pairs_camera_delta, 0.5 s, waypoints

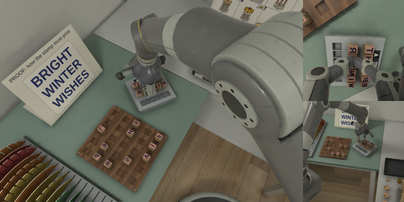R -27 -52 820, -8 44 90, -42 -83 37, 0, tips 0 -10 175, 30 100 174, 0 6 178, -30 100 174. Camera 749, 5 -49 -87

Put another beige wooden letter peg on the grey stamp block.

position x=-10 y=+25 z=-30 rotation rx=-0.5 ry=+6.1 rz=+11.0 grip=+21 thumb thumb_x=+0 thumb_y=-13 thumb_z=+1 index index_x=+0 index_y=+23 index_z=-16 middle middle_x=+0 middle_y=+15 middle_z=+0 ring ring_x=+0 ring_y=+24 ring_z=-17
